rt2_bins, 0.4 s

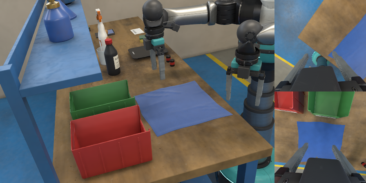R 407 -316 176, 0 0 -100, -68 -74 0, 80. L 401 -10 119, 0 0 -100, 0 -100 0, 80. Camera 1175 119 622, -70 -50 -51, -52 85 -12

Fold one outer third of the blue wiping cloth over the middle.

0 135 134 124 127 127 128 128 126 123 124 127 127 120 128
